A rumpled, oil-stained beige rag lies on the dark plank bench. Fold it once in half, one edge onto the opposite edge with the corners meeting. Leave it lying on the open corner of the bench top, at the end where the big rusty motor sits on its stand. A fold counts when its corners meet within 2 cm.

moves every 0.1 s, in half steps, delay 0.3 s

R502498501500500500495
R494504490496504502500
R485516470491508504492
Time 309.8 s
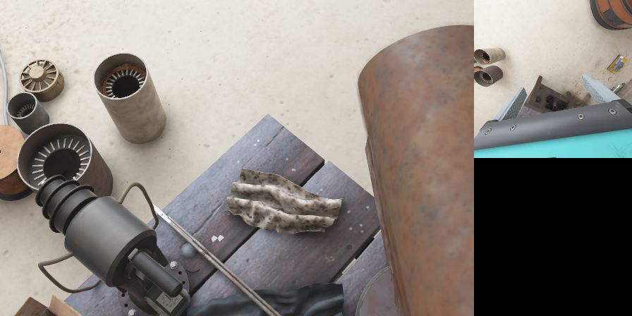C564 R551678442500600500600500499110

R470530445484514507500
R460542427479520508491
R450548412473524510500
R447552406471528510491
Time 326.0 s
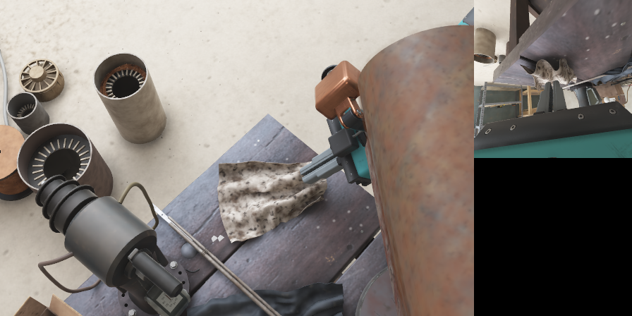C564 R507727350427567485523503403004

R502542501
R502528501
hold
hold
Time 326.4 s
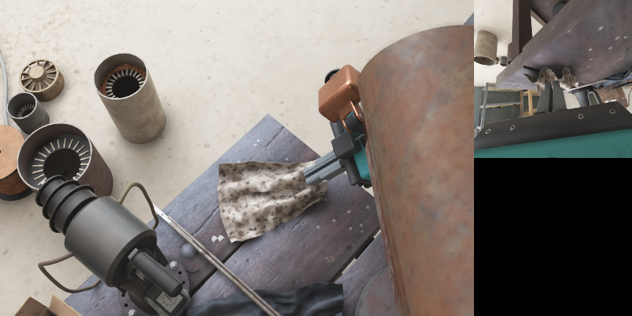C564 R507733350427567485522503403004

hold
hold
R501498503500502500500
R500500504503502499516
R497498512
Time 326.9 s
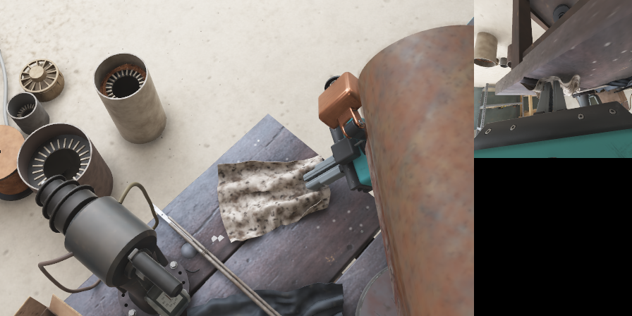C564 R507735350427567485522503403004

R495498520500502500522
R495498525500500500500
R496500526500500500516
R496498526
R496500526500500500516
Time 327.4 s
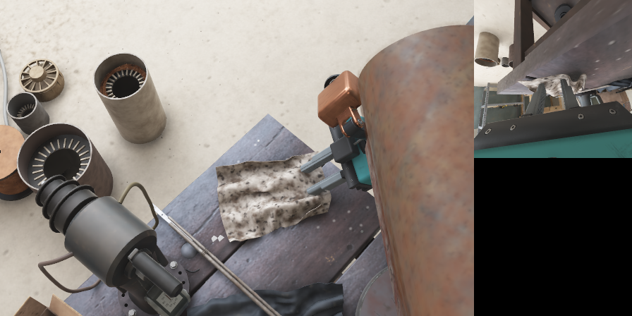C564 R506735352427567486521503402036

R495500527
R496500526
hold
hold
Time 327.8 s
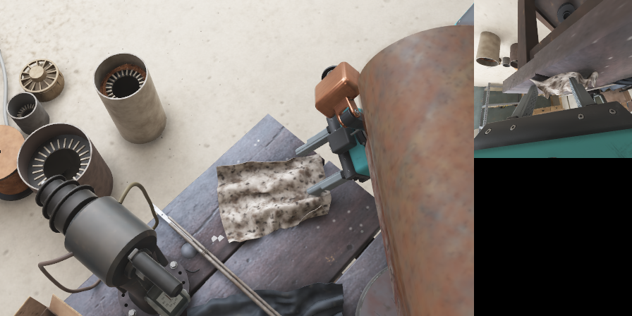C564 R506735356427567486522503402068

hold
hold
R501480503
R500466500501500498464
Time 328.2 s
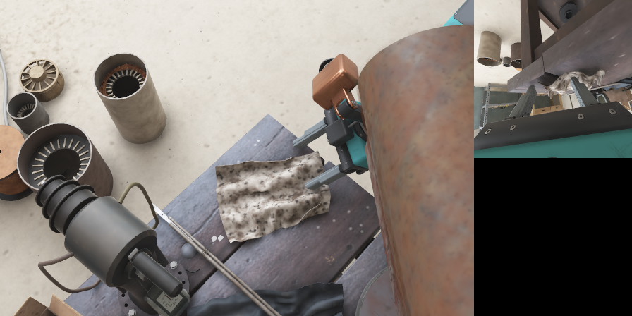C564 R505735358427567486522503402068

R499458486498496499500
R500464469494492499460
R500478458490490497468
R498488460490490497500
R500494472
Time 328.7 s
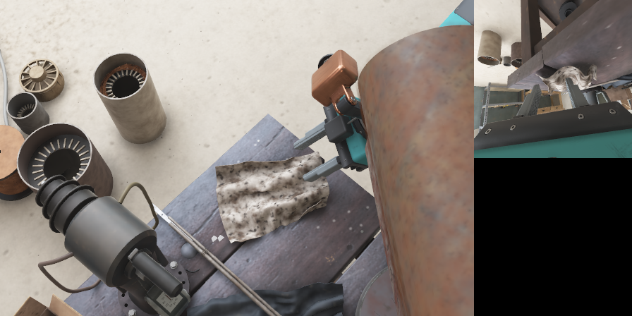C564 R505731357427567485523503403028

R501496487
R502506497
R502520501
R501532503
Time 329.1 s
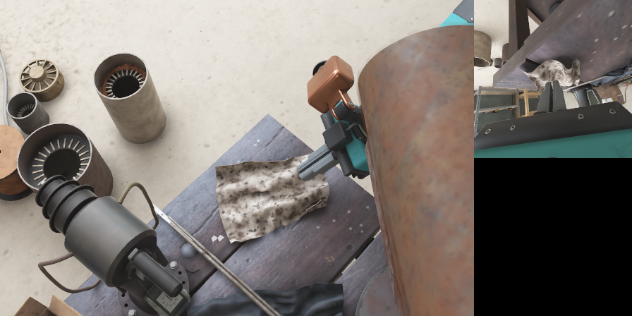C564 R504729351430568478527498404003

R501534503
R502522501
hold
hold
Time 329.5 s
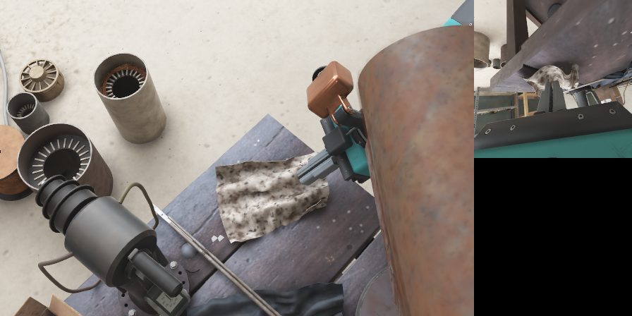C564 R505733350430568478528498404003

hold
hold
R503500502497498501500
R505500499497498501518
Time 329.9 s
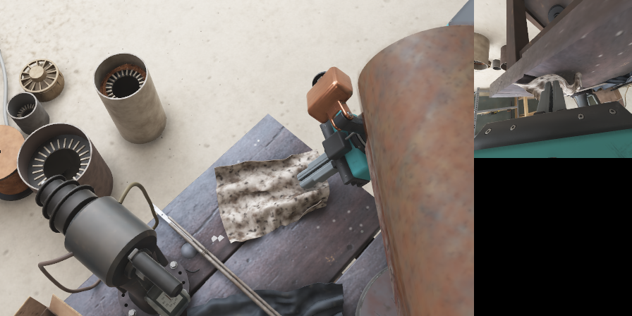C564 R505735350429567478528498404003

R506498490
R509498482498500499527
R509500477
R509500477500500500516
R509500477
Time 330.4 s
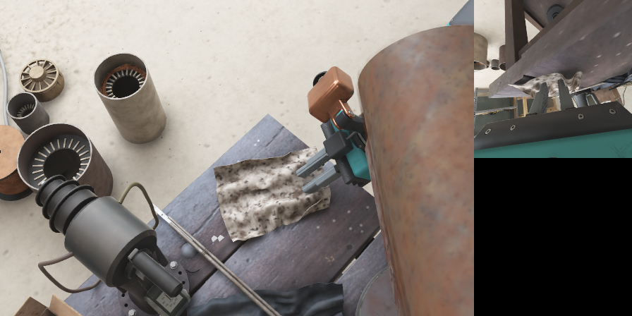C564 R505735349429567477529497404031

R508500479500500500517
R509498477
R509498477498500499517
R510498476
